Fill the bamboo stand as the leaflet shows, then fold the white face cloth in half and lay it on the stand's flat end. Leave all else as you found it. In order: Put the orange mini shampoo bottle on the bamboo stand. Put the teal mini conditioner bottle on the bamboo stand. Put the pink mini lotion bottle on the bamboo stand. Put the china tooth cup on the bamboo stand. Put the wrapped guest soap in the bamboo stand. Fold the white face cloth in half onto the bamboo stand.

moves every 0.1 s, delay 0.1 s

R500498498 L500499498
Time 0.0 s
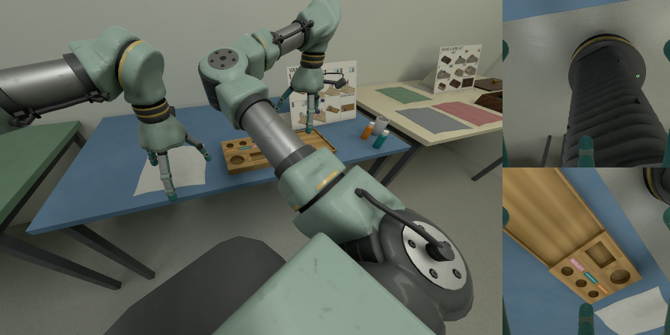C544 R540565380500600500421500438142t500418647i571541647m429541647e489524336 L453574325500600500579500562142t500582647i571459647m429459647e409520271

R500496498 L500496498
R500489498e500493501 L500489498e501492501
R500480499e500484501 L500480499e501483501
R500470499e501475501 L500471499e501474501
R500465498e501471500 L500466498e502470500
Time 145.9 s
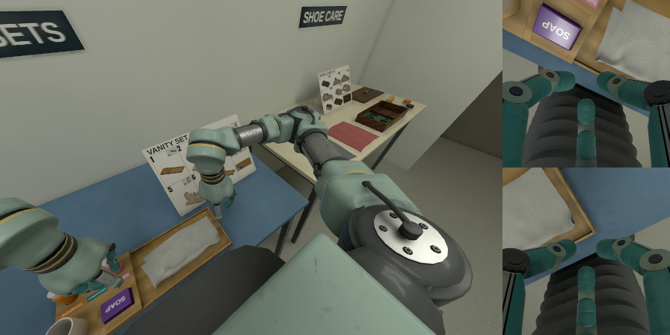C544 R477612320500600500593500463024t500480646i517510646m483510647e536560357 L418612274501600500485500599025t500520646i518490646m482490647e368550224

hold
hold
hold
hold
hold
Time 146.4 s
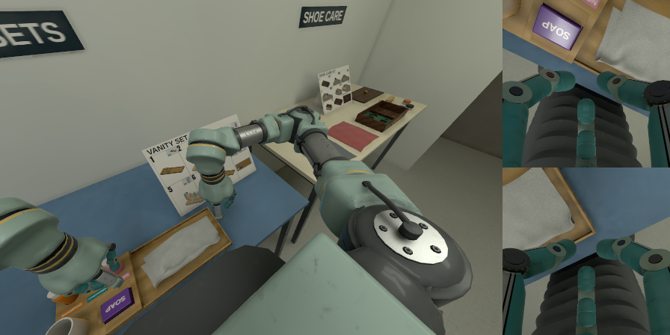C544 R477612320500600500593500463024t500480646i517510646m483510647e536560357 L418612274501600500485500599025t500520646i518490646m482490647e368550224

done
